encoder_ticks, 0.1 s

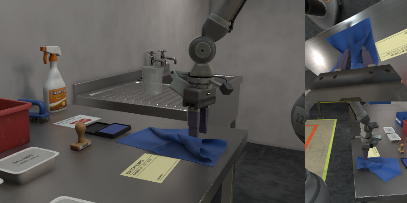R joints -7 49 -15 105 25 29 33, 511 -39 66, 0 0 -100, 85 53 0, 35. Torso joints 271. Camera 904 722 340, -31 -92 -22, -95 32 1
1968,2609,1874,3241,2327,2379,2424,35,271

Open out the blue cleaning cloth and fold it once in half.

2008,2596,1848,3257,2358,2386,2461,35,271
